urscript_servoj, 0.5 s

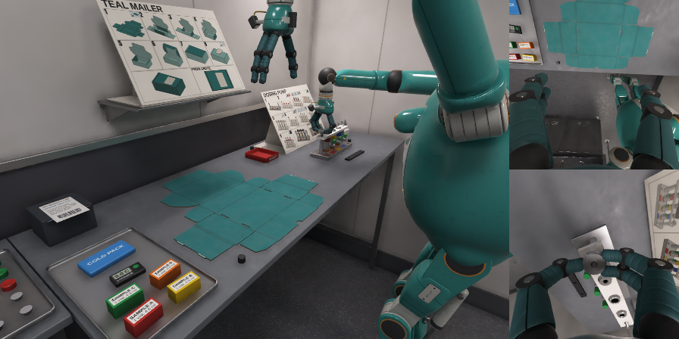R joints 81 47 -62 83 -96 95 -108, 522 -163 112, 1 -1 -100, 94 -34 1, 19, tips 0 -20 128, 12 17 130, -12 15 128. L joints -14 145 28 79 -39 95 -78, 395 378 397, 0 0 -100, 0 -100 0, 126, tips 0 75 145, 12 -74 147, -12 -74 147. Torso joints 488. Base. Camera -34 1007 461, 57 -72 -38, -78 -62 0
servoj([1.4222, 0.8127, -1.0859, 1.4492, -1.6757, 1.6575, -1.8924]) # right
rq_move(217) # right
set_thumb([0.000, -0.020, 0.128]) # right
set_index([0.012, 0.017, 0.130]) # right
set_middle([-0.012, 0.015, 0.128]) # right
servoj([-0.2493, 2.5381, 0.4821, 1.3819, -0.6767, 1.6502, -1.3678]) # left
rq_move(0) # left
set_thumb([0.000, 0.075, 0.145]) # left
set_index([0.012, -0.074, 0.147]) # left
set_middle([-0.012, -0.074, 0.147]) # left
set_torso([0.488])
set_base([0.000, 0.000, 0.0000])

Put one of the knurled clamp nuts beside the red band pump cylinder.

servoj([1.4134, 0.8153, -1.0897, 1.4528, -1.6805, 1.6497, -1.8931]) # right
rq_move(247) # right
set_thumb([0.000, -0.005, 0.120]) # right
set_index([0.012, 0.002, 0.123]) # right
set_middle([-0.012, 0.004, 0.124]) # right
servoj([-0.2429, 2.5379, 0.4827, 1.3808, -0.6773, 1.6532, -1.3663]) # left
